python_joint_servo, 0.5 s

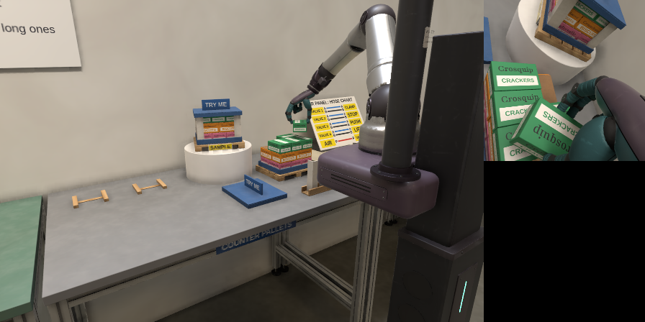R joints 42 50 22 67 23 59 -90, 621 -196 1050, 0 0 -100, 65 76 0, 53, tips 15 9 124, 24 77 125, 6 77 125, -10 42 56, -22 42 51. Torso joints 759. Base. Camera -390 695 1275, 82 -48 -29, -51 -86 -3
arm.servo_j([0.742, 0.871, 0.384, 1.175, 0.399, 1.031, -1.564])
arm.gripper.move(0.053)
arm.move_thumb(0.015, 0.009, 0.124)
arm.move_index(0.024, 0.077, 0.125)
arm.move_middle(0.006, 0.077, 0.125)
arm.move_ring(-0.010, 0.042, 0.056)
arm.move_little(-0.022, 0.042, 0.051)
torso.move(0.759)
base.move(0.000, 0.000, 0.000)

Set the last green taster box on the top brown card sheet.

arm.servo_j([0.615, 0.753, 0.305, 1.371, 0.477, 0.664, -1.229])
arm.gripper.move(0.038)
arm.move_thumb(0.016, 0.021, 0.124)
arm.move_index(0.023, 0.071, 0.125)
arm.move_middle(0.006, 0.071, 0.124)
arm.move_little(-0.021, 0.041, 0.052)
